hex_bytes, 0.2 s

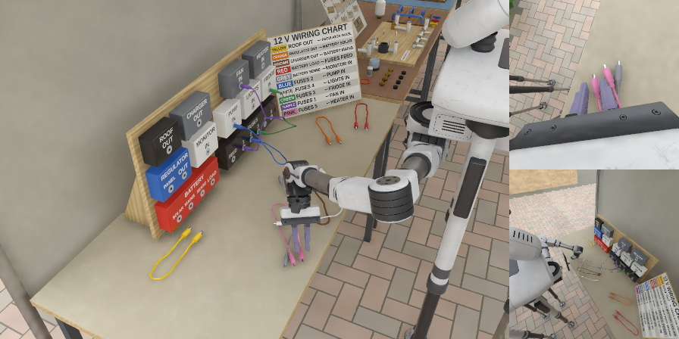R 94 1014 934, 3 84 -54, -100 0 -5, 21. Base. Camera 1051, -3 61 79, 100 4 0

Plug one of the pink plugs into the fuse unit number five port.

7E48078367ED81982ACE7800800800
